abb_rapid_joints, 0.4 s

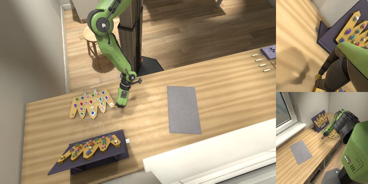R joints -55 52 83 -52 106, 8 -608 59, -37 -11 -92, 26 -97 2, 4, tips 15 33 124, 16 59 126, 7 44 68, -10 41 59. Torso joints 845. Base. Camera 202 -855 882, -12 40 -91, 96 29 0
MoveAbsJ [-55.5,52.0,83.0,-51.7,105.5], vmax, fine, tool0;
g_MoveTo 3.8;
Set_thumb [14.9,32.9,124.3];
Set_index [15.8,59.4,126.0];
Set_middle [6.8,44.1,67.6];
Set_ring [-9.8,41.5,59.5];
Set_torso [844.5];
Set_base [0.0,0.0,0.0];

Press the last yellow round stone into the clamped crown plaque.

MoveAbsJ [-61.2,49.5,76.2,-47.1,118.0], vmax, fine, tool0;
g_MoveTo 0.0;
Set_thumb [16.9,39.9,123.3];
Set_index [16.6,53.4,124.2];
Set_middle [6.8,44.1,67.7];
Set_ring [-9.8,41.5,60.5];
